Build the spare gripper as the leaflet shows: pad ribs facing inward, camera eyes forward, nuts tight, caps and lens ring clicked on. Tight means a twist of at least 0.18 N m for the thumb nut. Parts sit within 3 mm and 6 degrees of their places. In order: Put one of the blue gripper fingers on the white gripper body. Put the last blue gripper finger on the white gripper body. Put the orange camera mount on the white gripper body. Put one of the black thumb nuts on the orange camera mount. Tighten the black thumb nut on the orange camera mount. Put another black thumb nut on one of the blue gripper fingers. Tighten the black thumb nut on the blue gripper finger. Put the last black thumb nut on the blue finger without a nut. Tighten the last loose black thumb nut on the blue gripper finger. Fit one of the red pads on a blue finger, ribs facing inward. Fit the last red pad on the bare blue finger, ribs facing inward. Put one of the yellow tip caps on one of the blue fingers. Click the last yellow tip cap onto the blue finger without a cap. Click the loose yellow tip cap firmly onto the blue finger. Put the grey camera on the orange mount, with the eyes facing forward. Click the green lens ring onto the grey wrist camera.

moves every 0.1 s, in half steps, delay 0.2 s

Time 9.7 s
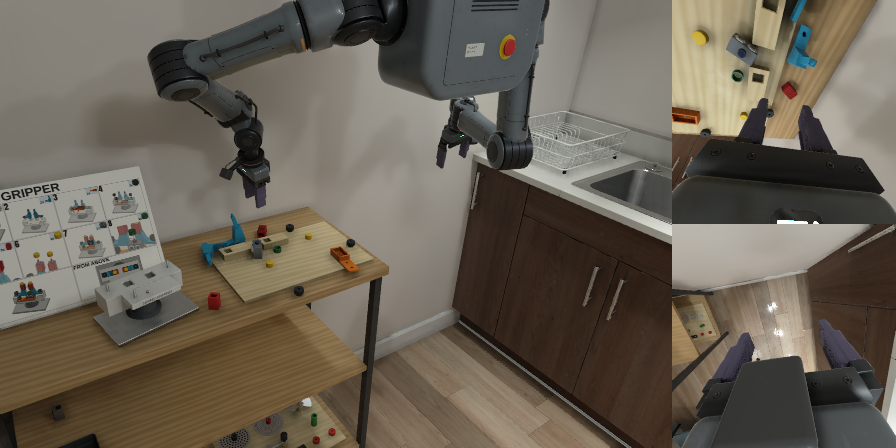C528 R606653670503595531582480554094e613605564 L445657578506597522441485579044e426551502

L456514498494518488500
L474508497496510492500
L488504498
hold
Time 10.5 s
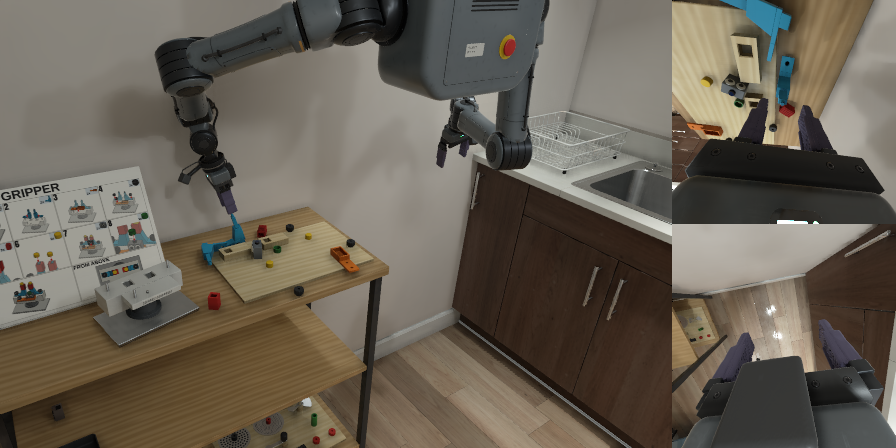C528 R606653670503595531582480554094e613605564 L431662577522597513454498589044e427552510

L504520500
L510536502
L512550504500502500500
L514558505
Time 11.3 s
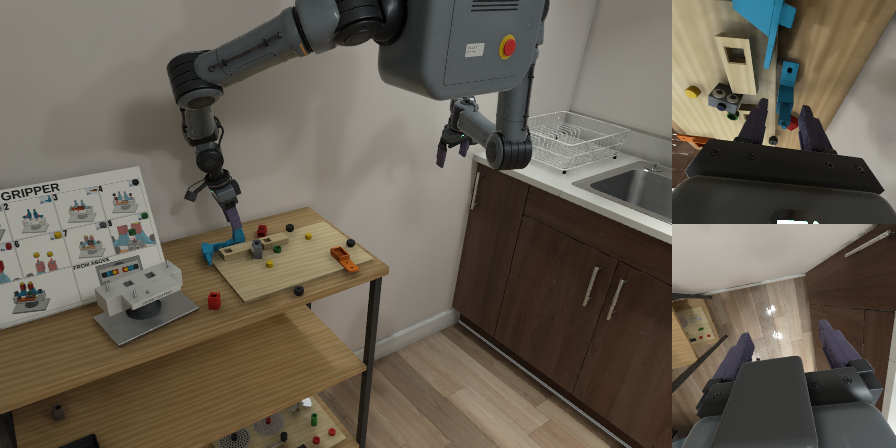C528 R606652670503595531582480554094e613605564 L435677578522597513455499589044e432561517

L502512502
hold
L500502500
L500502500500500500460
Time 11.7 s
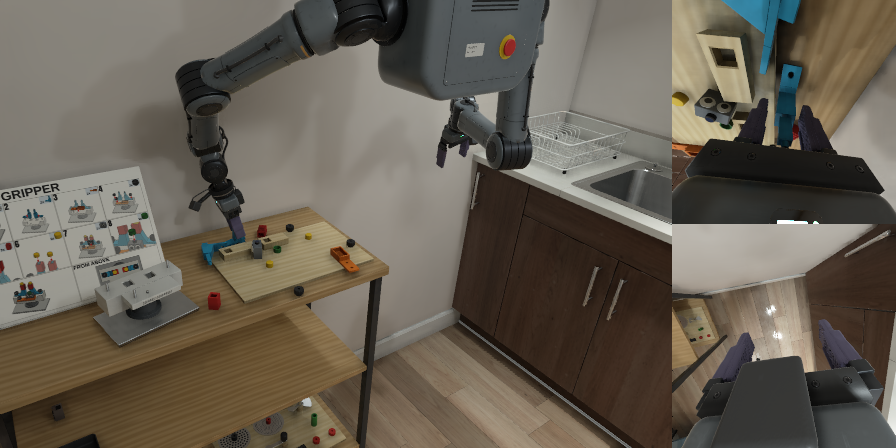C528 R606652670503595531582480554094e613605564 L436682579522597513455498589044e433563519

L500500500500500500460
L500500500500500500460
hold
L500500500
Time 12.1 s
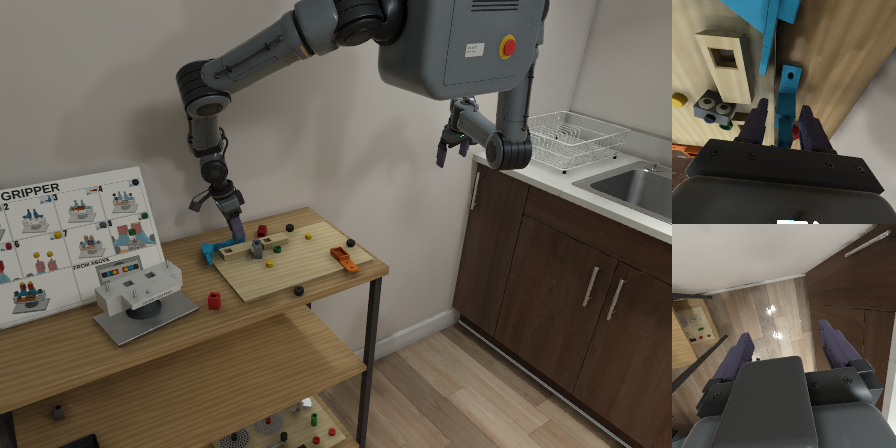C528 R606653670502595531582480554094e613605564 L436682579522597513455498589044e433564519

L500498500500500500470
hold
L500500500
hold
hold
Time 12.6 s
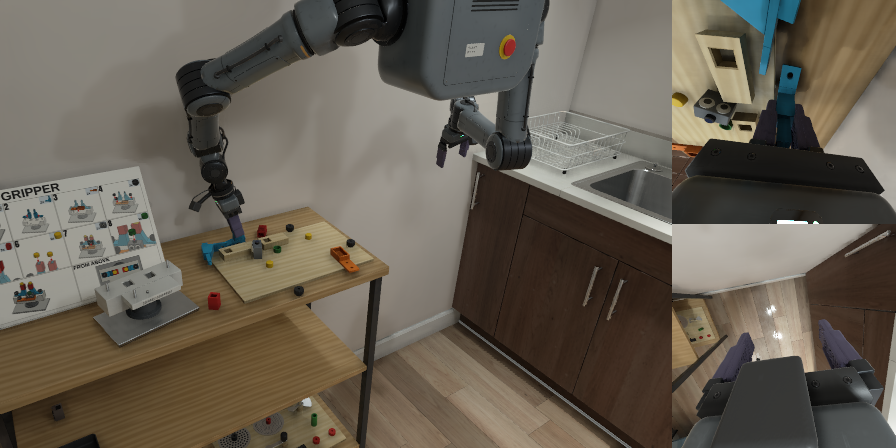C528 R606652670502595531582480554094e613605564 L436682579522597513455498589023e433564519

hold
L500492500
L500484500
L498466500
L498450498e479466481
L496436494
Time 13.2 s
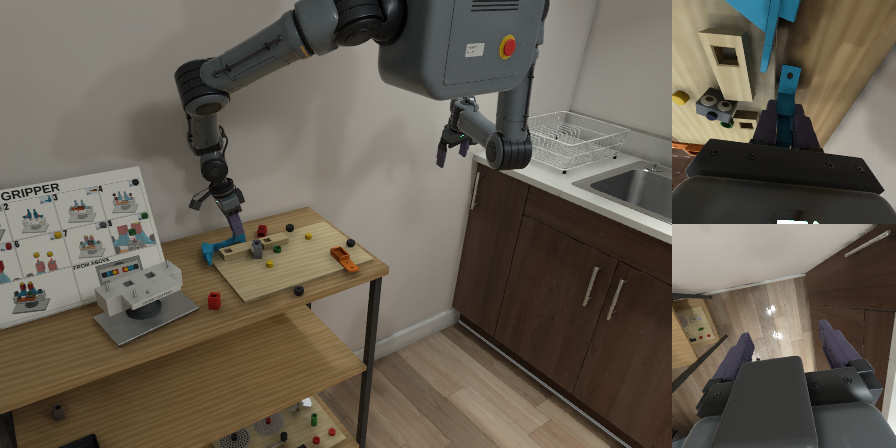C528 R606652670502595531582480554094e613605564 L436680579522597513455499589023e432561517

L494428488
L483436473498496502500
L472452451496494502500
L465466429494494504500
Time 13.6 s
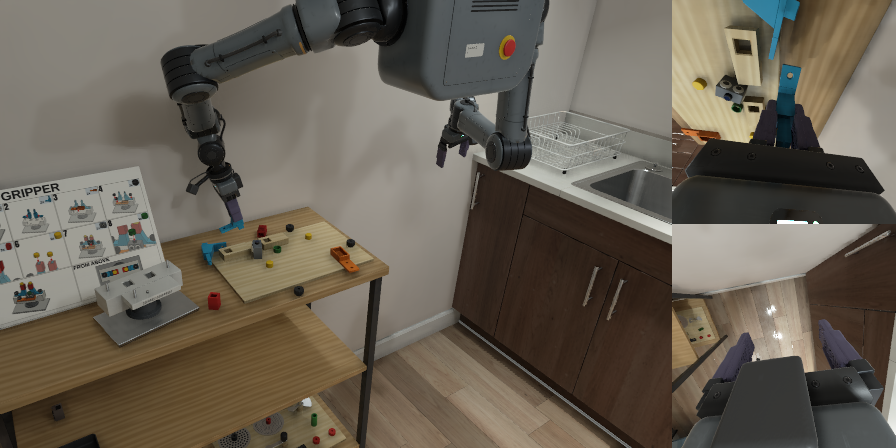C528 R606652670502595531582480554094e613606564 L434664576520597513453498588023e427552509

L459476416494492504500
L454484408494490506500
L450488406494490506500
L448490404494492506500
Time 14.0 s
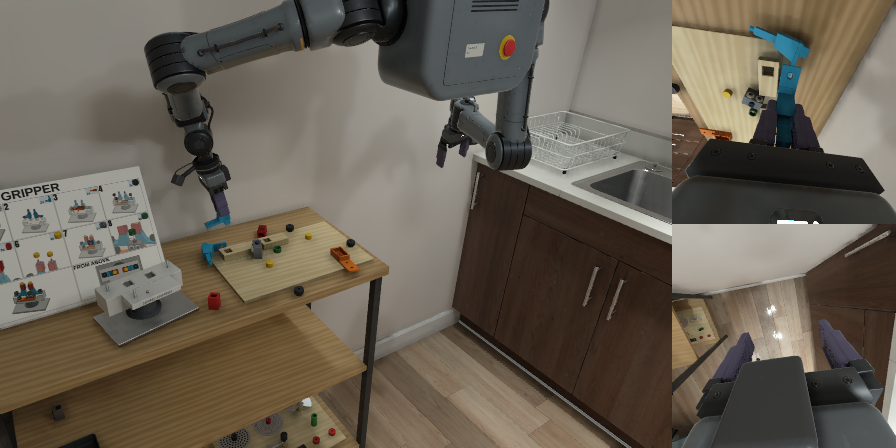C528 R606653670502595531582480554094e613606564 L425658558516598510448500585023e425545494

L446490402494492506500
L448488402494490506500
L448484404496490506500
L450484404496490508500
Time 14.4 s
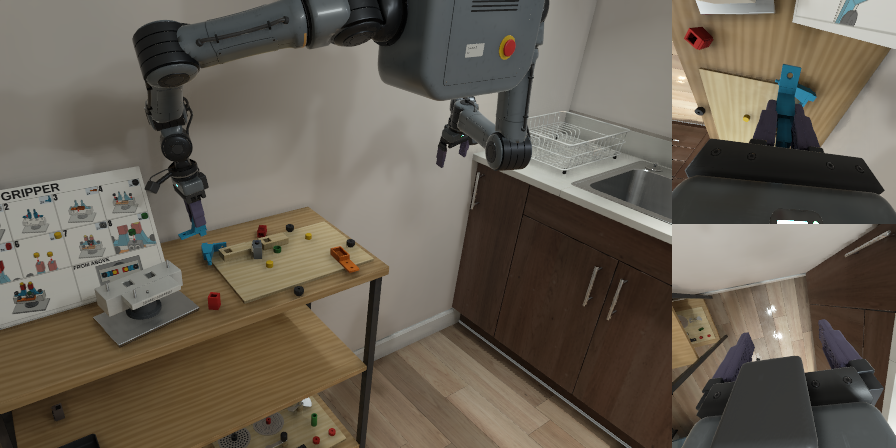C528 R606652670502595531582480554094e613606564 L415655539511599507443501582023e427538480

L452486404494490508500
L450486404494490506500
L448484404494490506500
L448486406496490508500
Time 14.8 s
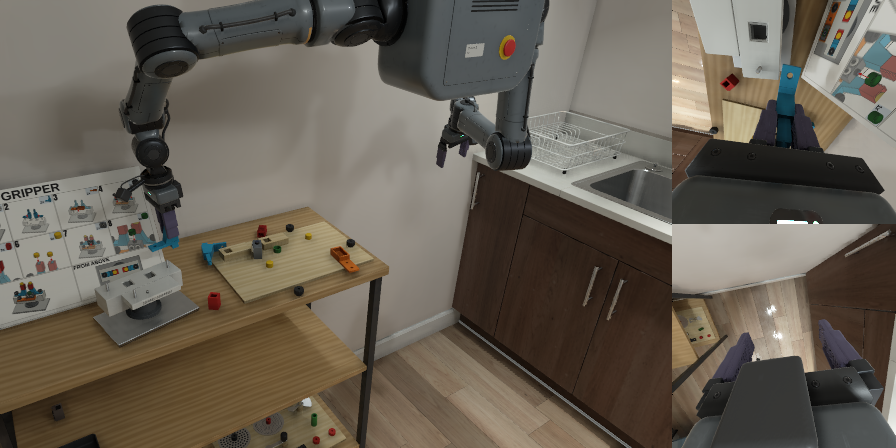C528 R606652670502595531582480554094e613606564 L403652517505600504437500577023e430532470

L450490410496490508500
L459498424496492506500
L470508445496494504500
L485518467
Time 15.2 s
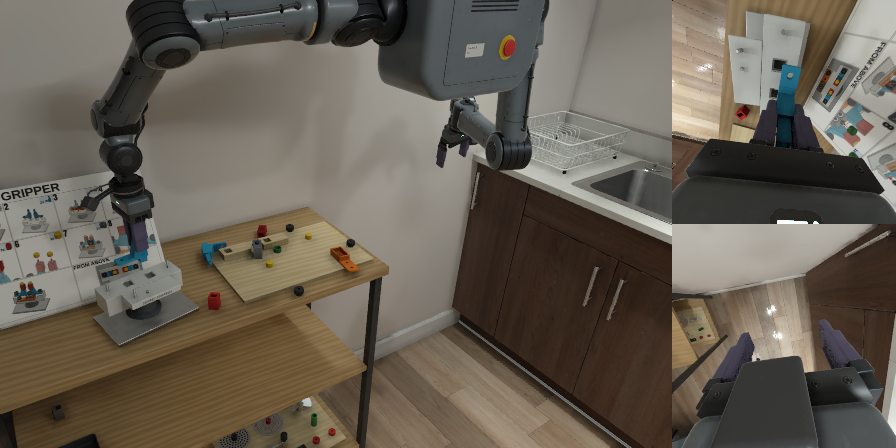C528 R606653670502595531582480554094e613606564 L392650497500600501431499572023e433528464

L493520486500500502500
L498518496500500502500
L500516500
L500510502
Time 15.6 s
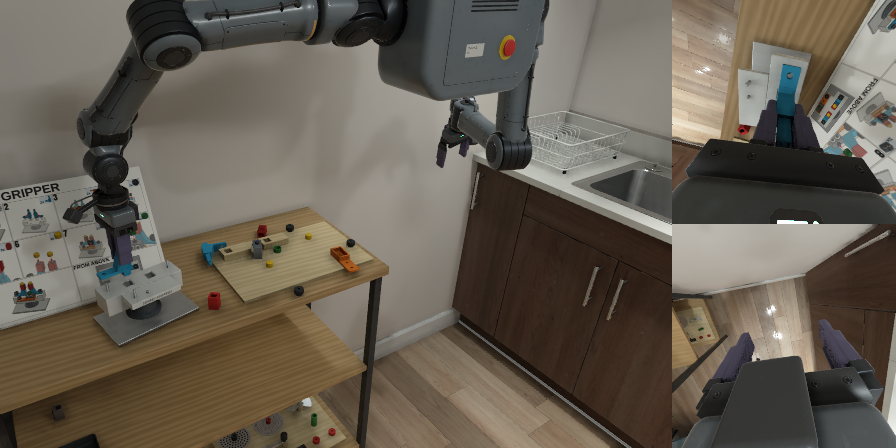C528 R606652670502595531582480554094e613606564 L389653490498600500430499571023e433529465

L500504502
hold
hold
L502502500
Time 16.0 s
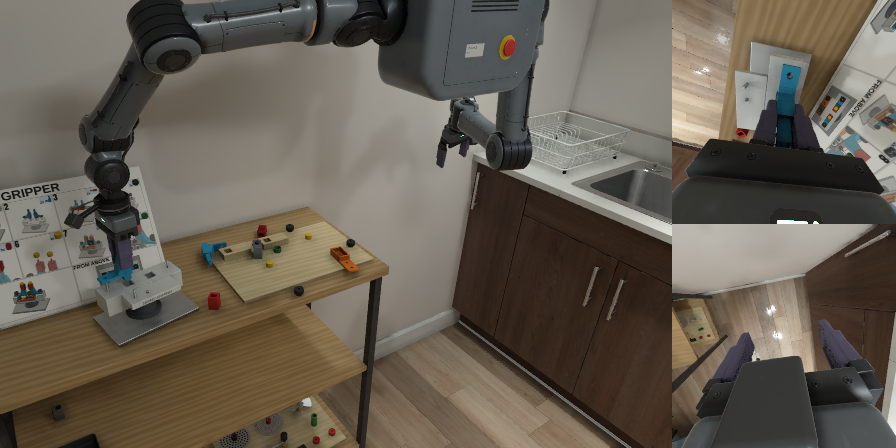C528 R606652670503595531582480554094e613606564 L389655491498600500430499571023e432530466

L502504500
L502510500
L502514500
L502516500
L502518500
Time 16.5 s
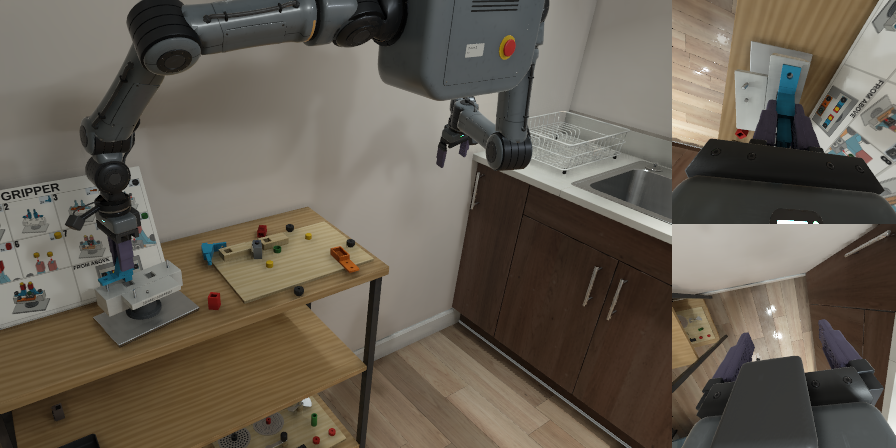C528 R606652670502595531582480554094e613606564 L390657491498600500430499571023e432531466

L502518500
L502518500
L500514500
L500508500
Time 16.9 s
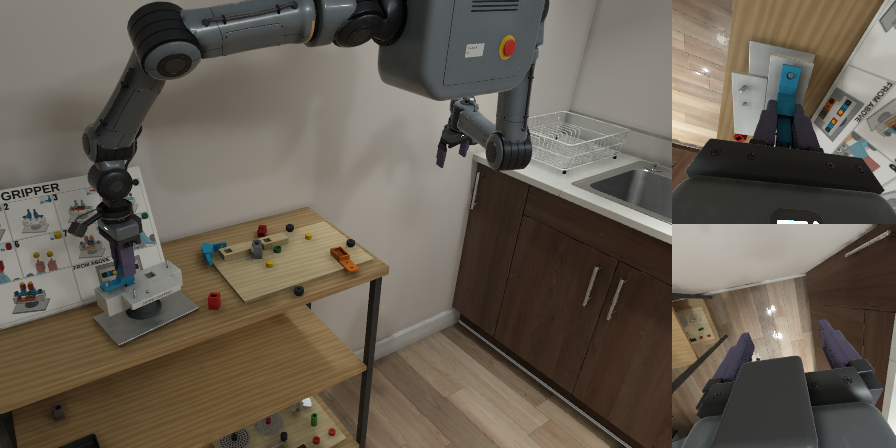C528 R606652670502595531582480554094e613606564 L390661491498600500430498571023e432534468

hold
hold
L500502500500500500515
hold
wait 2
